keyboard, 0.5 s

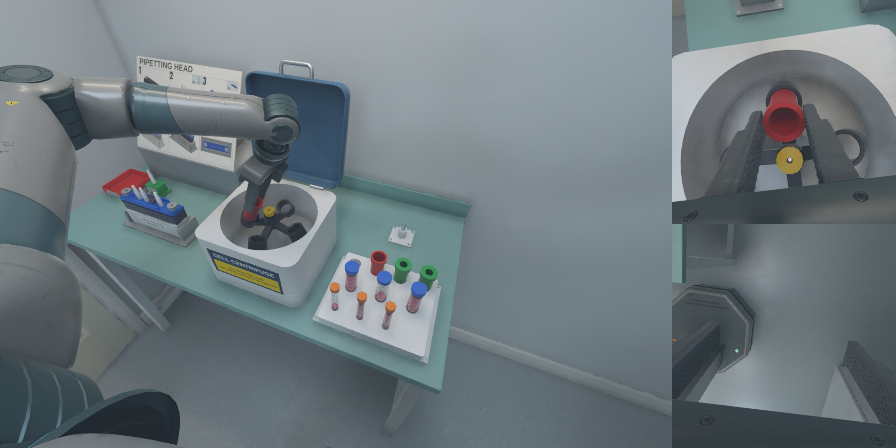R 536 210 104, 0 100 0, 94 0 -35, 128. L -206 486 562, -39 91 16, 37 -1 93, 40. Base. Head 21 45. Camera 690, 0 71 70, 100 0 0

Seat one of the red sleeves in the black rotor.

L> a15 f34 w7 x5
